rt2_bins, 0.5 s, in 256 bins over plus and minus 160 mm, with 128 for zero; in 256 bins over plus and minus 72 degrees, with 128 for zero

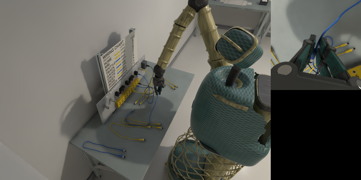R 494 -104 137, 1 -1 -100, 80 60 0, 12. Base. Camera 192 824 1109, 35 -63 -70, -90 -44 -5

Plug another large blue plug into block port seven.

0 208 110 126 129 127 193 255 128 128 128
